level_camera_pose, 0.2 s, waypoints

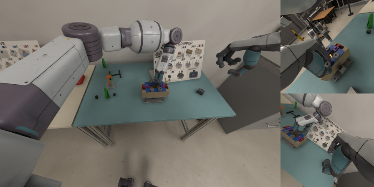R 382 260 347, 0 100 0, -26 0 97, 13, tips 24 34 133, 26 82 135, 9 54 93. L 122 428 470, 0 100 -2, 31 2 95, 20, tips 22 -36 153, 34 -77 155, 9 -76 155. Base. Head 11 51. Camera 560, 0 77 63, 100 0 0
R596565337500600500474500597013t500500500i500500500m500500500 L531607368500600498531502595020t500500500i500500500m500500500 B500500500 E500500

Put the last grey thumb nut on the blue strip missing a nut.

R596565337500600500474500597014i499501500 L531607368500600499504501600022t500502500i500498500m500499500
